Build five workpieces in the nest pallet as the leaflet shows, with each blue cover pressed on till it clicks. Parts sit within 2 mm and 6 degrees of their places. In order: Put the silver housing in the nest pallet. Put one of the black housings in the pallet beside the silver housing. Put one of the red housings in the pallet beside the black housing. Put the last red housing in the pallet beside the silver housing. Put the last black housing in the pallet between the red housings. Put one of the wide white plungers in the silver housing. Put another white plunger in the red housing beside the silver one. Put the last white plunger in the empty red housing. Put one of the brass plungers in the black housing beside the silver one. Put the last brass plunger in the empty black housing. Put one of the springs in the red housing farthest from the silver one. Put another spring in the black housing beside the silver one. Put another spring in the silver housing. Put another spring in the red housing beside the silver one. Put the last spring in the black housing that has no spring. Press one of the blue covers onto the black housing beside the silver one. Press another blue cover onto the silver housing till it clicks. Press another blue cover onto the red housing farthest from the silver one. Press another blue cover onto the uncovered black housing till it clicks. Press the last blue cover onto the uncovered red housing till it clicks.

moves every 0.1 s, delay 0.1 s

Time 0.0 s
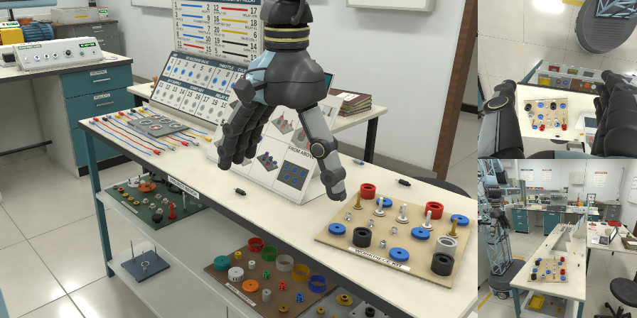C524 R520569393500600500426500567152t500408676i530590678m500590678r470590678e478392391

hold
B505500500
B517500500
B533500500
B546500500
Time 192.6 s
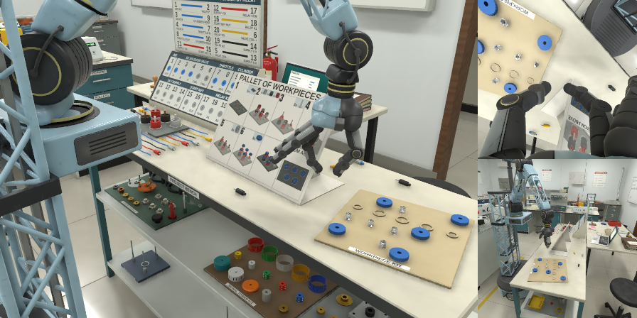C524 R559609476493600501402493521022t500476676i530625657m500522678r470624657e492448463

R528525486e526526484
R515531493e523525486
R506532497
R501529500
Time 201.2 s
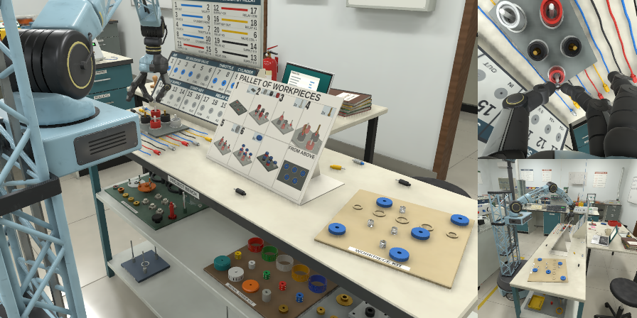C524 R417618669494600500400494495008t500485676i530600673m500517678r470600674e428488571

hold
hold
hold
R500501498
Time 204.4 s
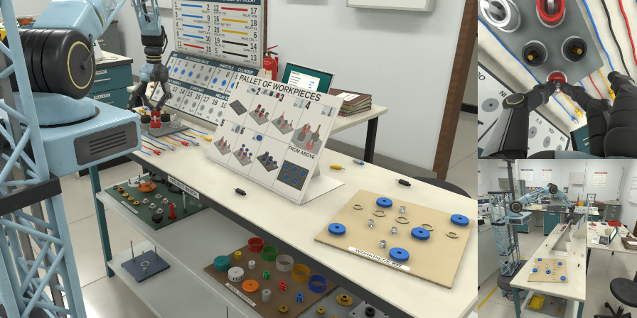C524 R417626669494600500400494495008t500485676i530600673m500517678r470600674e428492572

Rm500501500
Rt500499500m500501500
Rt500498500m500501500
Rt500494500i500502499m500505500r500502499
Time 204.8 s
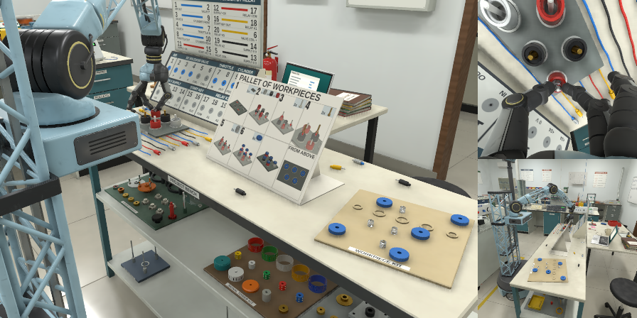C524 R417626669494600500400494495011t500483676i530600673m500518678r470600674e428492572

Rt500494500i500512493r500513493
Ri500515491m500503500r500516490
Ri500515491m500499500r500516489
Ri500512492r500507494
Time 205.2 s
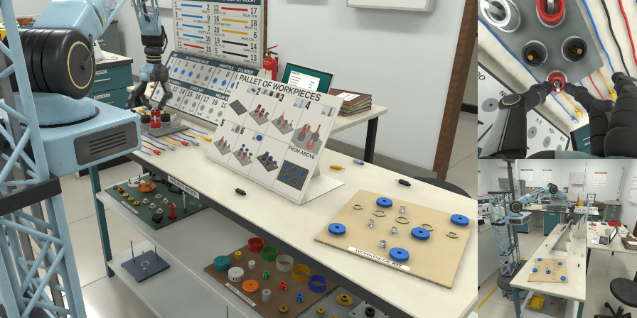C524 R417626669494600500400494495021t500478676i530608669m500523678r470612668e428492572

Ri500509493m500499500r500507495
Ri500508494
hold
Rr500505496
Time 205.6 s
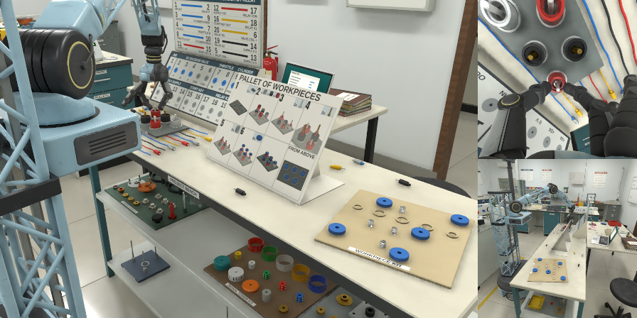C524 R417626669494600500400494495020t500477676i530621660m500521678r470616665e428492572

R500498500i500501499r500505496
R500496500r500505496
R500491500r500505495
R500485499
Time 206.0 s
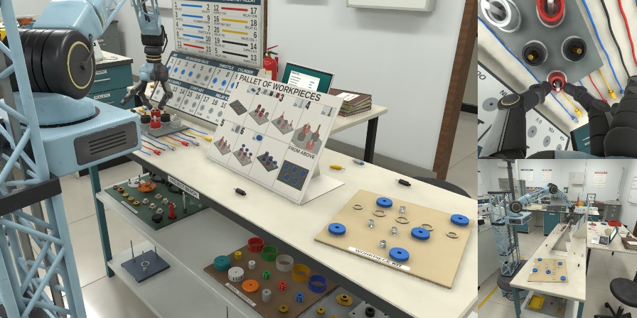C524 R417625669494600500400494495020t500477676i530624657m500521678r470621660e428492572

R502478498
R504473495
R509472487
R514475474499500500500
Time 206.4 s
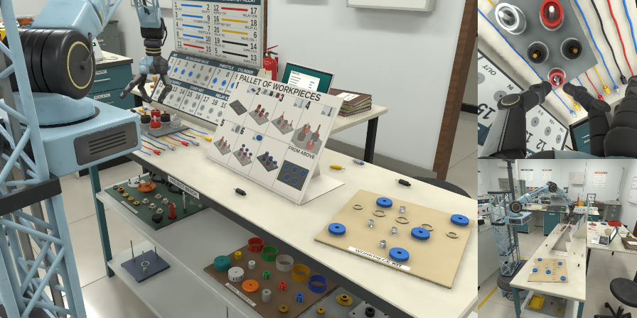C524 R418617668494600501400494495020t500477676i530625657m500521678r470624657e429486570

R519483462
R522491452499501500500
R526496444499503500500
R527496438499504500500
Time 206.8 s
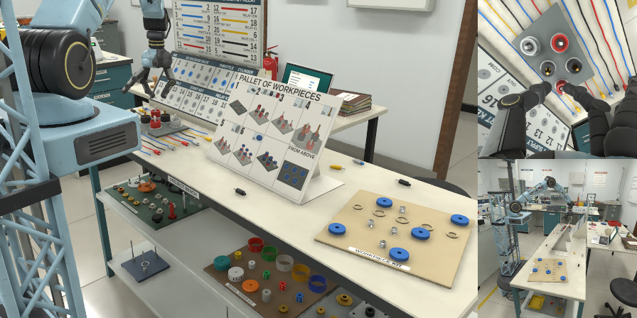C524 R423610656494600500400494495020t500477676i530625657m500521678r470624657e433472560

R530496433500505500500e513463464
R533497430500505500500e514465462
R536498428499505500500e516468462
R537497428498506501500e516471462
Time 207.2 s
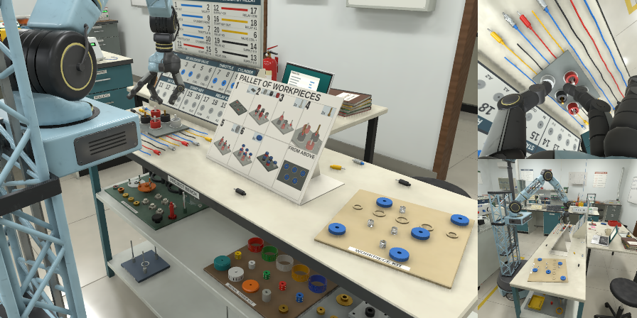C524 R437608626494600502400494502020t500477676i530625657m500521678r470624657e439456545

R537498429498506501500
R537500431499507500500
R539500431499507500500
R541498430499507500500
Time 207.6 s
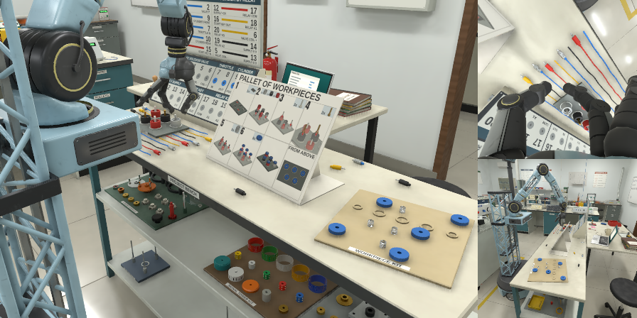C524 R450608600494600501401494509020t500477676i530625657m500521678r470624657e446445528

R542496431499507500500
R543495432499507500500
R544496435499507500500
R546498437499508500500e516491466
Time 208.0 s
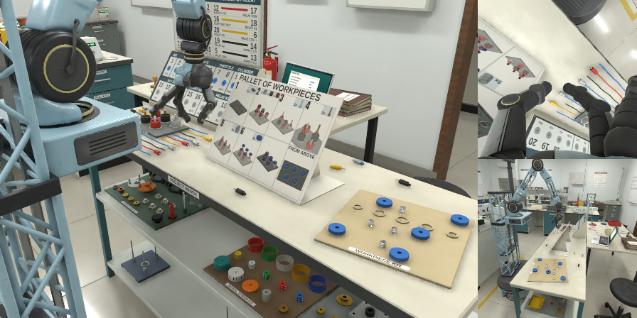C524 R470607568494600502402494521020t500477676i530625657m500521678r470624657e454437511

R546500439499508500500e516494469
R545501440499508500500e517496469
R544502439499507500500e516498470
R544501440499507500500e515499472
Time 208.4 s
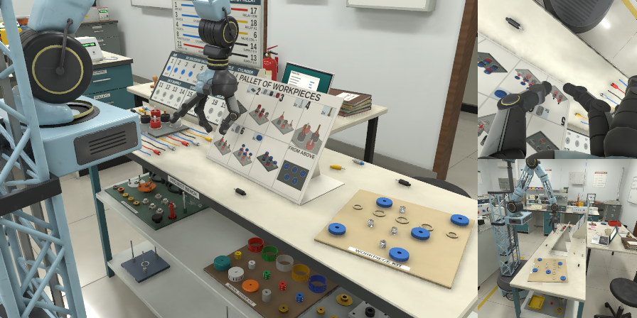C524 R489606542494600503405493532020t500477676i530625657m500521678r470624657e462435496

R545500442499507500500e516500472
R548501442499507499500
R551502442499507499500
R552502443499507500500
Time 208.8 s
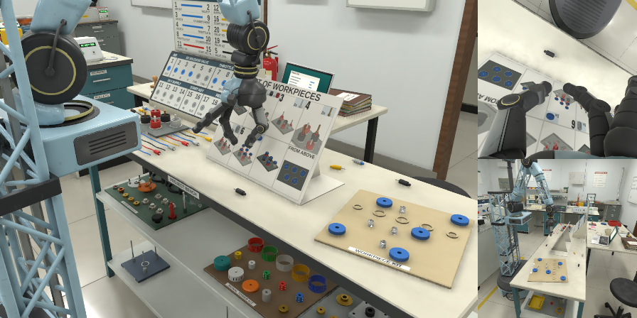C524 R508607517494600503409493541020t500477676i530625657m500521678r470624657e469435483

R553501443500507500500
R553501444500507499500
R555501444499507499500e521512476
R558501446499506499500e524515478
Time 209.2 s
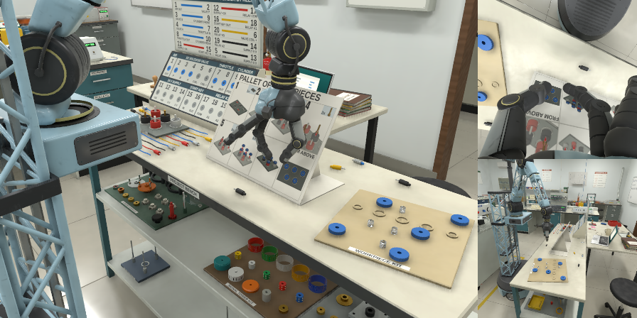C524 R530607493494600504414493550020t500477676i530625657m500521678r470624657e479438469

R561502449499506499500e527519477
R564503456499505499500e529523480
R564505466500504499500e531527486
R562505478500503499500e531528491
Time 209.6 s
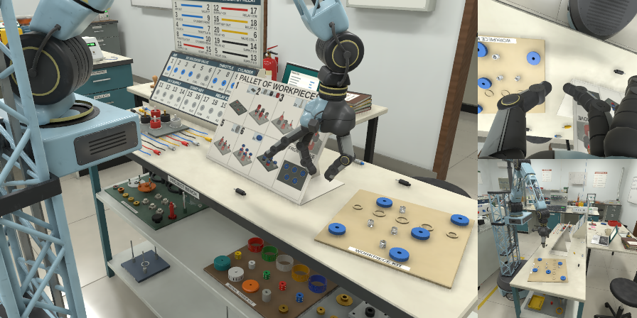C524 R555608471494600504418493557020t500477676i530625657m500521678r470624657e490446459

R556508484499503499500
R543519490
R529530495
R514535498
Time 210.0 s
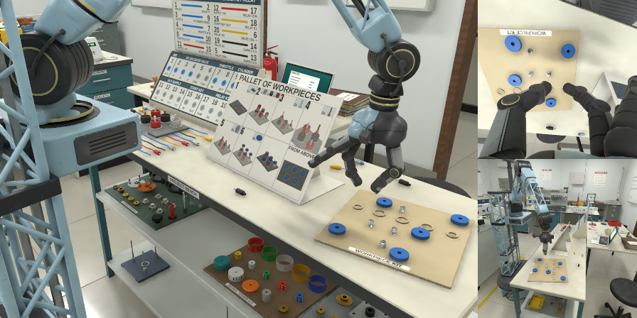C524 R578612463494600504421493560020t500477676i530625657m500521678r470624657e503459456

R503533499
R499528500
R499521500
R501514500
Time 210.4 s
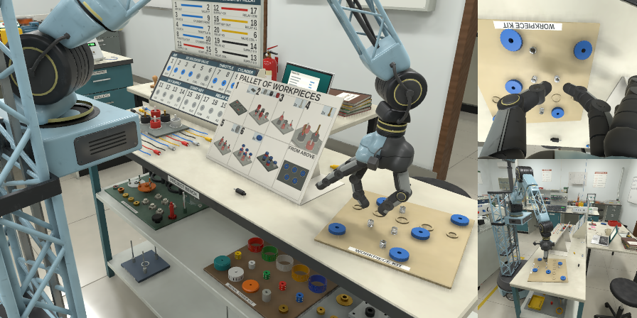C524 R581626462494600504420493560020t500477676i530625657m500521678r470624657e511468455

R500508500
hold
hold
hold
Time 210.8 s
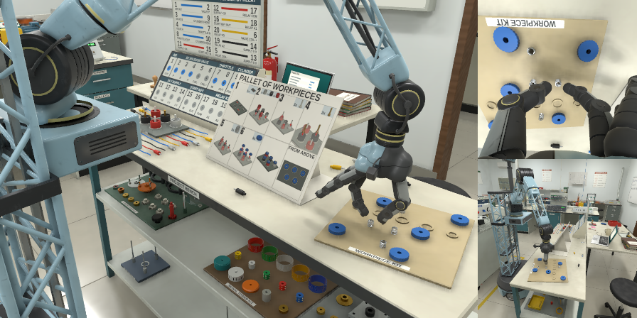C524 R582630462495600504420494560020t500477676i530625657m500521678r470624657e513471455

hold
R500500500
R500501500
R499503501
R499505502
R498507503
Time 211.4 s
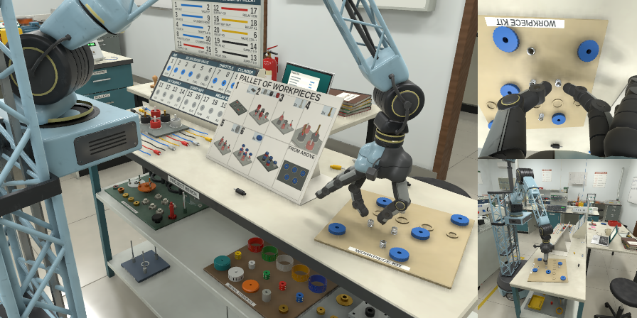C524 R582631462495600504420494560020t500477676i530625657m500521678r470624657e513471455

R499507502
R499507501
R500506501
R500504501
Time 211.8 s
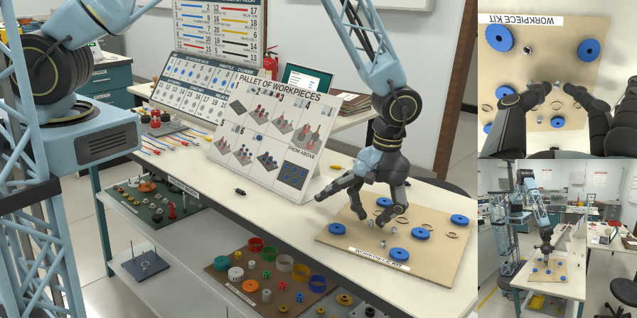C524 R581633463495600504420494560020t500477676i530625657m500521678r470624657e514473455

hold
R500500500
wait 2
R500501499
Rt500503500m500498500
Rt500506500m500494500
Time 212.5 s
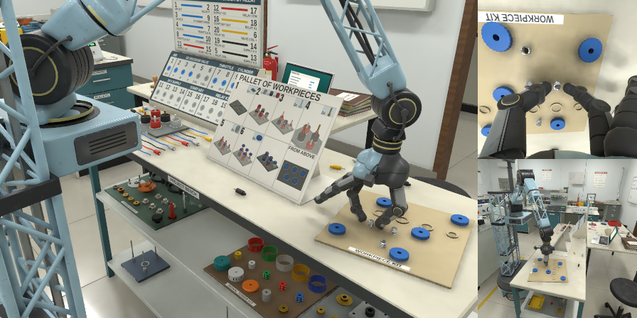C524 R581635463495600504420494560020t500477676i530625657m500521678r470624657e515474455

hold
Rt500506500m500494500
Rt500506500m500494500
Rt500503499m500496499
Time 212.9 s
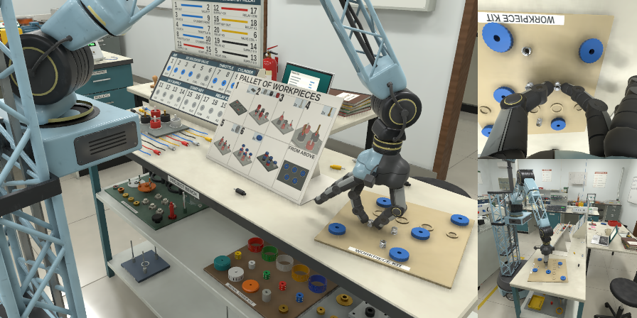C524 R581635463495600504420494560011t500481676i530625657m500516679r470624657e515474455

Rt500505497i500495504m500492496r500496504
Ri500493506m500491496r500493506
Rt500507497i500493506m500490496r500493506
R500500499t500507498i500492506r500492506
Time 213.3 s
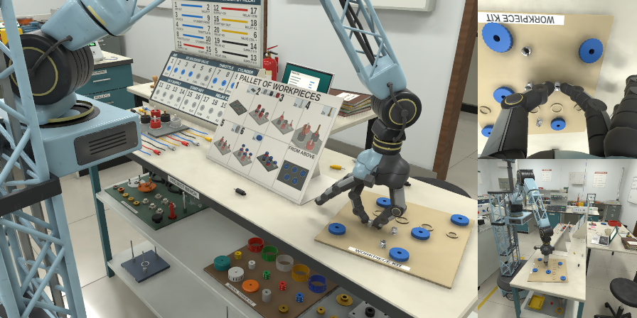C524 R581635463495600504420494560009t500482676i530621660m500515678r470622659e515474455

Ri500492506r500492506
R500500500i500492506r500492506
Ri500492505r500492505
Ri500492505r500492505
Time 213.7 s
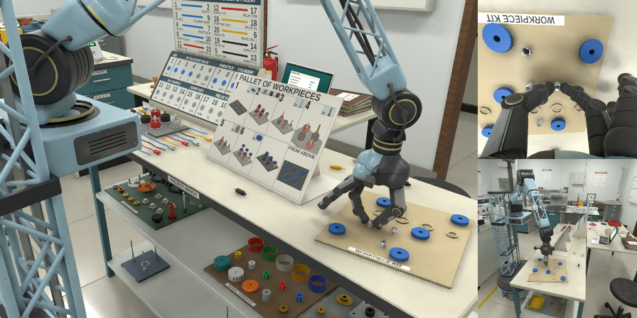C524 R581635463495600504420494560008t500483676i530612667m500515678r470612667e515474455

R500498500r500493504
R500495499i500494503r500493504
R500488499
R501482499i500495502r500496502
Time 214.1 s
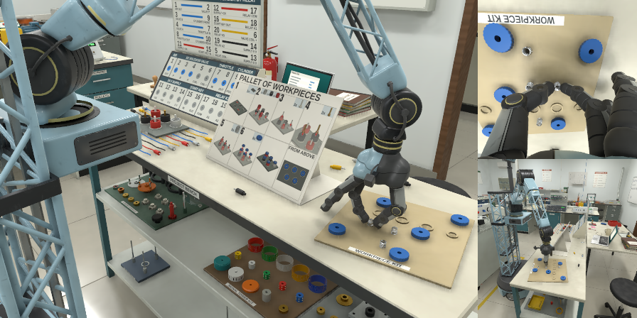C524 R581634463495600504420494560008t500483676i530605671m500515678r470605671e514473455

R501476500
R500472500e488483502
R497465500e483478503
R491460502e478473502
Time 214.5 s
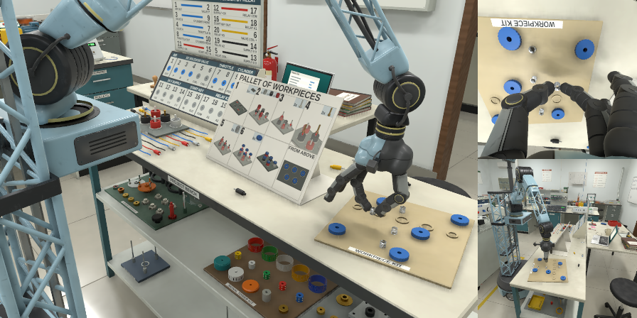C524 R582625462495600504420494560008t500483676i530599674m500515678r470600674e510467455

R477464508500499501500e473469504
R463472514500498501500e470468507
R449482521500496501500e468468509
R440489524500495500500e467469511
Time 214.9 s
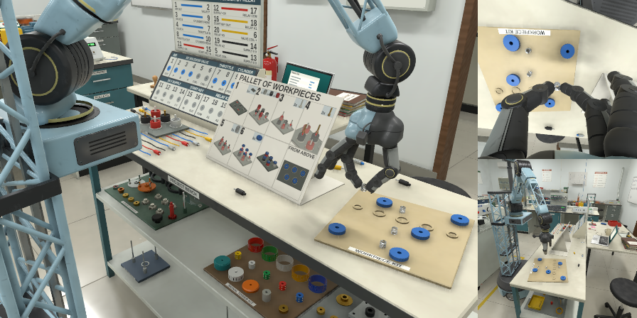C524 R573610465495600504420494559008t500483676i530599674m500515678r470600674e499455457

R437495530500494501500e469473514
R438497536500493501500e472478517
R440499542500493501500e474481520
R441500546500492501500e476484523
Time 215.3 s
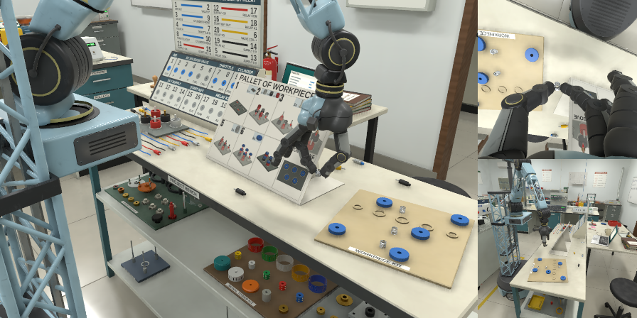C524 R548607478495600503415494552008t500483676i530599674m500515678r470600674e486443462

R442499548500492501500e476486524
R444497550500492501500e476487525
R446496552500491501500e476489526
R448497553501491501500e478491527
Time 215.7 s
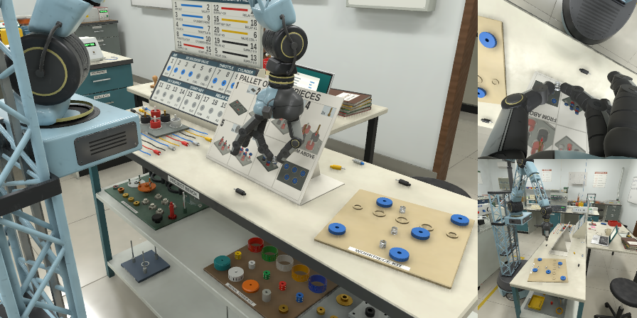C524 R523607497495600502410495542008t500483676i530599674m500515678r470600674e475436473

R449499555501491501500e480494528
R450500557500490501500
R453501558500490501500
R456502559501490501500
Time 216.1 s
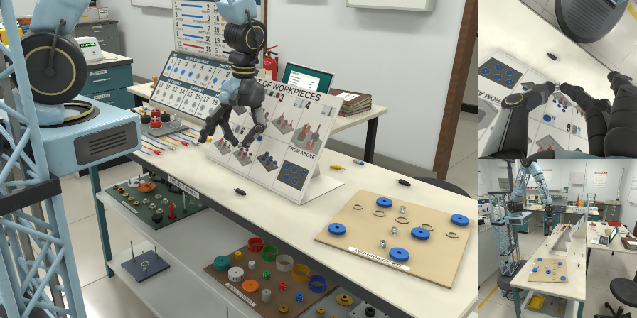C524 R502606520495600502405494530008t500483676i530599674m500515678r470600674e466434486

R457501559501490501500
R457500561501490501500
R457500564500491500500
R458501565500491500500e483508538
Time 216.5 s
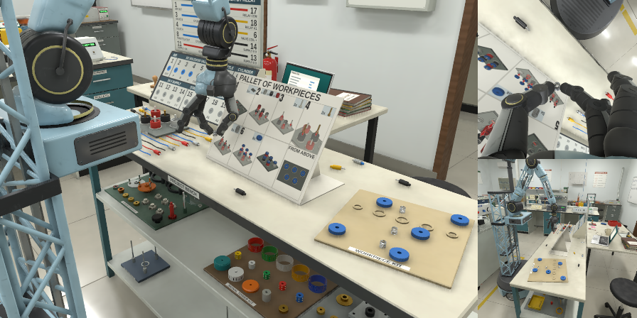C524 R483606545494600501401494515008t500483676i530599674m500515678r470600674e460435499

R460500567501491501500e484510537
R462498566501491501500
R464500564501491500500
R465502564501491500500
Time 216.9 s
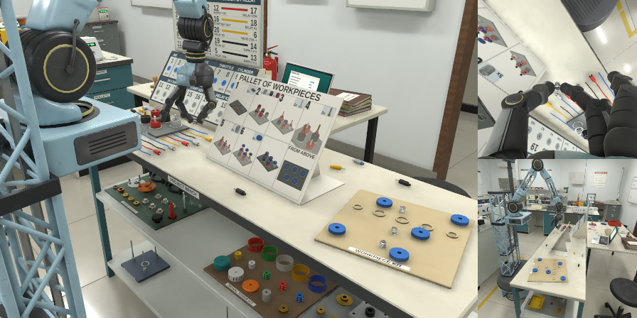C524 R466606573494600500400494503008t500483676i530599674m500515678r470600674e452439515

R464504567501492500500
R464503570501492500500
R466502572501492500500
R470501571501493500500e487527539
